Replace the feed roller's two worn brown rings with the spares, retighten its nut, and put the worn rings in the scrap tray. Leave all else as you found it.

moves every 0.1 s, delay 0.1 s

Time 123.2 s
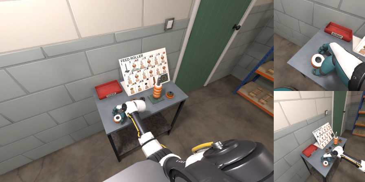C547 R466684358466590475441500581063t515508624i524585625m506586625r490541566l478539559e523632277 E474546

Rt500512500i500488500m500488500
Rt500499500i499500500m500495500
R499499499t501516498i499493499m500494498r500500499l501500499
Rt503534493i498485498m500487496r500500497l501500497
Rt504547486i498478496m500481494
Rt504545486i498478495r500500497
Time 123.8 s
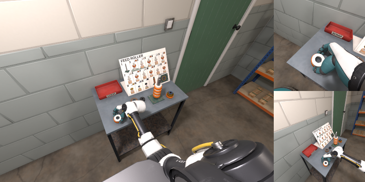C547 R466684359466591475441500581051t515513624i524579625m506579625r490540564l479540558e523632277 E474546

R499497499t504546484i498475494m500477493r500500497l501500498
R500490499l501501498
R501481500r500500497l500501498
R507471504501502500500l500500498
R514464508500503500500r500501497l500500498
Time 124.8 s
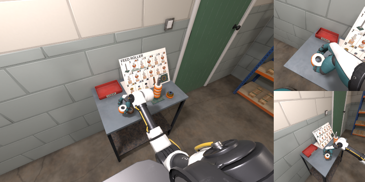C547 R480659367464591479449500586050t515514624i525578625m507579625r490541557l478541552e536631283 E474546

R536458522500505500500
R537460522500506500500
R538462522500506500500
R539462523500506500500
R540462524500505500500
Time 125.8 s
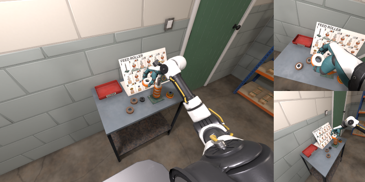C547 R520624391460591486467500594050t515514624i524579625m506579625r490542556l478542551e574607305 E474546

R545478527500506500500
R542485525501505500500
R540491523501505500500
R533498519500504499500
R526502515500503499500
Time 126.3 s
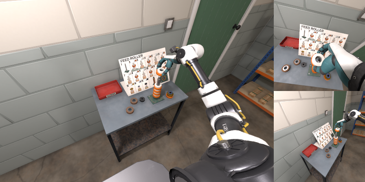C547 R539616404459590489475500597050t515514624i524579625m506579625r490542556l478542551e579597309 E474546

R518505510
R513505506501502500500
R506502503
hold
R500497499
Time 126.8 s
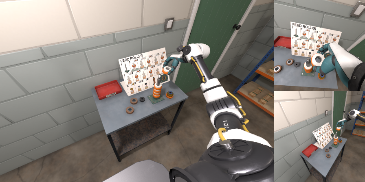C547 R549619409458590491478500598050t515514624i524579625m506579625r490542556l478542551e578595311 E474546

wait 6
R499498498
hold
hold
R499497498
hold
hold
R492497496
R484497494
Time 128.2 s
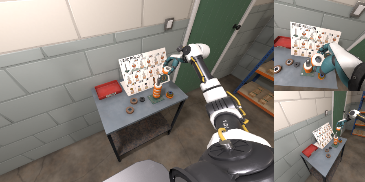C547 R549619409459591491479500598050t515514624i524579625m506579625r490542556l478542551e578595311 E474546

R477498493
R475499493
R480502494
R487506495
R494512497
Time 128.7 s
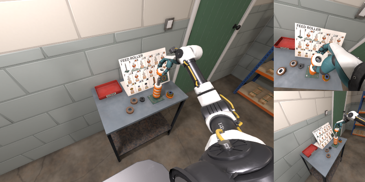C547 R538621407459591491479500598050t515514624i524579625m506579625r490542556l478542551e575600310 E474546

R498517498
R500520498
R500521498
R499516498
R499511499
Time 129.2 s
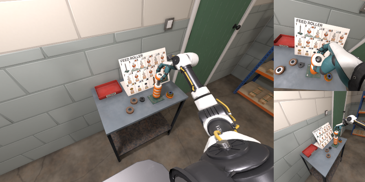C547 R538630407459591491478500598050t515514624i524579625m506579625r490542556l478542551e573603309 E474546

R499505499
R499502498
hold
hold
hold
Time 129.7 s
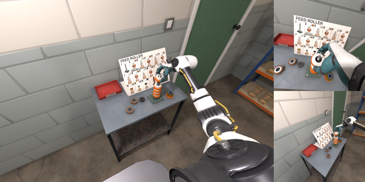C547 R538633407459591491479500598050t515514624i524579625m506579625r490542556l478542551e572604308 E474546

R499507498t506545484r499501499
R499516498
R499522498
R499522499
R499518498
R499513498500500500500t503535490i498481496m499483495
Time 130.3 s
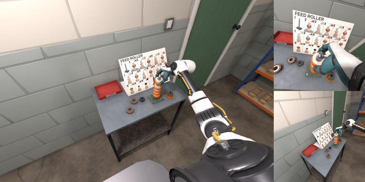C547 R538641407459591491478500598050t516514624i524579625m506579625r490543556l478542551e570607307 E474546

R499506498t501513498i499493499m500494499
Rt500499500i500501500m500501500
R499498499t500497500i500503500m501503500
Rt500496500i500505500m501505500
Rt500485499i500516500m501516500r500498504l500498504
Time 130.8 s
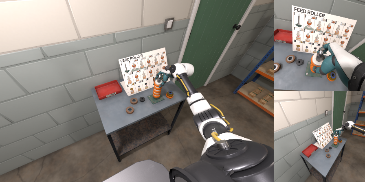C547 R538646407459591491478500598056t516511624i525581625m506582625r490543556l478542551e569608307 E474546

Rt500488499i499511500m500513500r500499503l500499503
Rt500493500i499505500m500505500r500498507l501498506
Rt500501501r500499504l501500503
Rl500500503
Rr500500502l500500502
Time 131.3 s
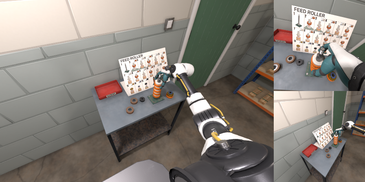C547 R538646407459591491478500598078t515500624i524592626m506593625r490540562l478540556e569608307 E474546

R500498499
Rr500500502
Rr500500502l501500501
hold
Rl501499501
R504496499500501500500r500500501
R513492501500502500500
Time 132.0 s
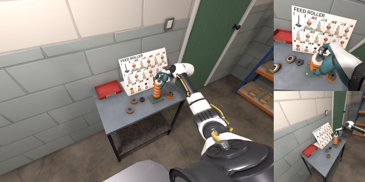C547 R538645407459591491479500598075t515502625i524592626m507592625r490540566l479539559e569607307 E474546

R525493503500506500500
R536500503500511500500
R543512502500516500500
R546523501500518500500
R544531500500519500500
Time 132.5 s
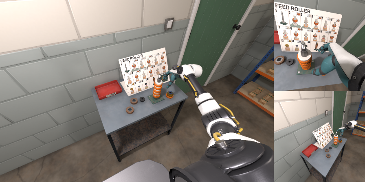C547 R556649409457590499499500600075t515502625i524592626m507592625r490540566l479539560e577605304 E474546

R542536500500520499500
R536537499501519499500
R527534498501516500500
R517528498500512500500
R509521499500508499500
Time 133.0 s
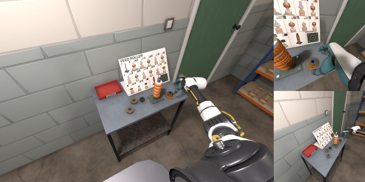C547 R573667410459590512528500596075t515502625i524592626m507592625r490540566l479539560e576608301 E474546

R503512499500505499500
R500505499
hold
R499499498
hold
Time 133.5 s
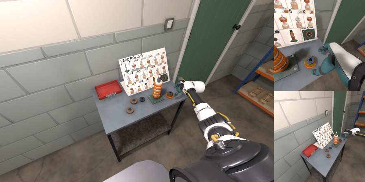C547 R574671410460591513532500595075t515502625i524592626m507592625r490540566l479539560e574609302 E474546

hold
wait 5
R498498498
hold
hold
hold
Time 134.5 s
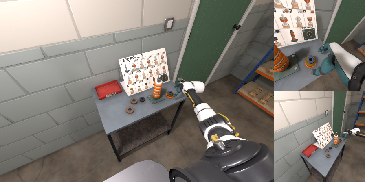C547 R574671410460591513532500595075t515502625i524592626m507592625r490540566l479539560e574610302 E474546

R492500501
R485503503
R481510505
R483515504
R487520502
R493520500
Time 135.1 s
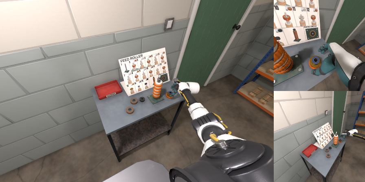C547 R567677412460591513532501595075t515502625i524592626m507592625r490540566l479539560e565611306 E474546

R497516499
R499511498t500503500i500496500m500494500
R500504498t500510500i500490500m500488500
R499500498i500490500m500488500
R499498498t499509500i500490500m500488500
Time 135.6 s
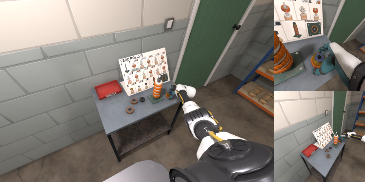C547 R567684412460591513532500595062t516507625i524585626m506584625r490540566l479539560e560609310 E474546

Rt499509500i500489500m500489500
Rt500498500i500496500m500499500
Rt501515498i499495499m500492497r500500499l500500499
Rt503533492i499487497m499485494r500500497l500500497
R499494497t504545486i498480495m499478492l501500497
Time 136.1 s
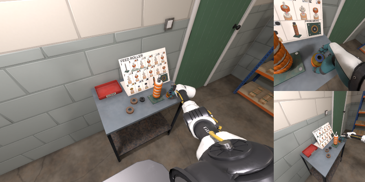C547 R566684412460591513532500595051t515513625i524578626m507579625r490540565l479539558e560609310 E474546

R499486497r500500497
R499476498t504545485i498476494m499474492r500500497l501501497
R497466498
R495458496r500500497l500500498
R493451495r500501497l500500498
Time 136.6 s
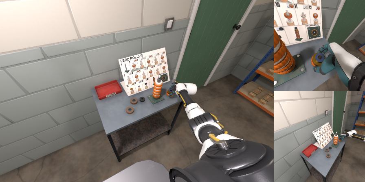C547 R565673412460591513532500595049t516514625i524577625m505578625r490540561l479540554e567612303 E474546

R491447494
R489442494
R487440493500499500500r500501498l500501498
R486439492
R486442492
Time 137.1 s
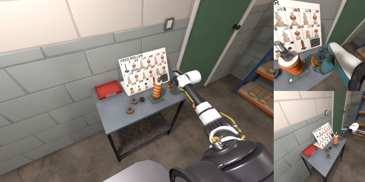C547 R561649409461591513532500595049t516514625i524577625m505578625r490541558l479540552e578610298 E474546

R486446492500499501500t503545484r500501499l500501499
R486452492
R486458492
R487465492500499500500
R487472492
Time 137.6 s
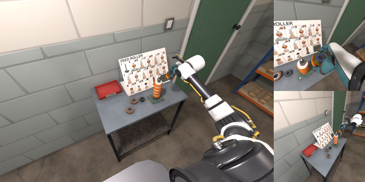C547 R553624405460591513531500595049t515514624i524577625m505578625r490542556l478542551e587601299 E474546

R488480493
R489487494
R492492495
R495495497
R498497498
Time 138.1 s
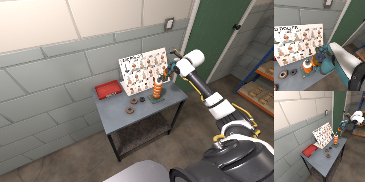C547 R549619403460591513531500595049t515513624i524577625m505578625r490542556l478542551e587600299 E474546

hold
hold
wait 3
R491497501
R483497504
R476497506
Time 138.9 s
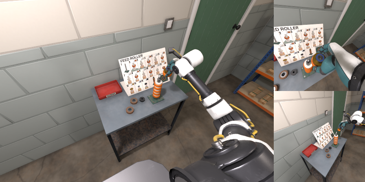C547 R546619404460591513531500595049t515514624i524577625m505578625r490542556l478542551e582604301 E474546

R474498507
R479501505
R486505503
R493512500
R498517499
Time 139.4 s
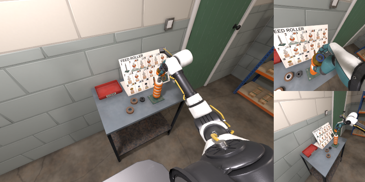C547 R537622407460591513531500595049t515514624i524577625m505578625r490542556l478542551e569610304 E474546

R500521498
R500520498
R499516498
R500511498
R501505499
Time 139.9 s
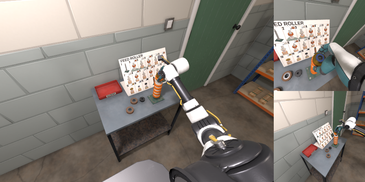C547 R537632407460591513531500595049t515514624i524577625m505578625r490542556l478542551e568613301 E474546

R500502498
hold
hold
R499502498
R500508498
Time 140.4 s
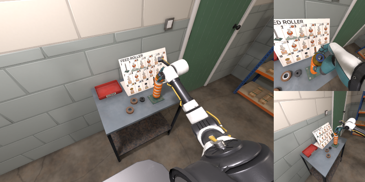C547 R538633407460591513531500595049t515514624i524577625m505579626r490542556l478542551e568614301 E474546

R500510498
R499508498t502535491i497482496m500480494r500501500
R500504498t500512499i499494500m501493499
R500501498t500499500i500501500m500501500r500499500
R500499498t500497500i501503500m500503500r500499500
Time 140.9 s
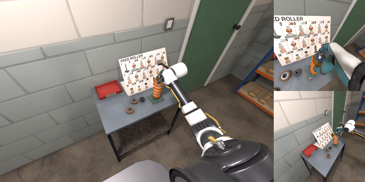C547 R538638407460591513531500595052t515512625i524578626m506580626r490543556l478542551e567615300 E474546

Rt500496500i500505500m499505500
Rt500485499i500516500m500516500r500499504l500499503
Rt500489499i500514499m501513499
Rt500494499i500507499m501506499r500499507l501498506
Rt500501500m501498499l500499503
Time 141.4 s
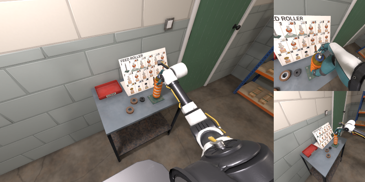C547 R538638407460591513531500595079t515500624i524593625m506594625r491541561l478540554e567615300 E474546

R499497499i499498500r500500504
R499489499500501499500l500500502
R497479502500502498500t500501500r500500502
R492468510498504496500
R486463519497506493500l500500502
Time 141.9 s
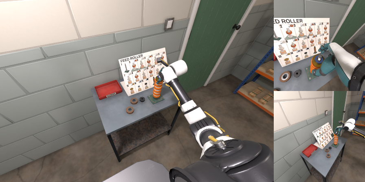C547 R537631409463592513534500594075t515502624i523592625m506591625r491541566l478539558e563614304 E474546

R478461527496508490500
R473462531496509489500
R470467531496509490500l501500501
R470475527496508491500
R471488518496506492500
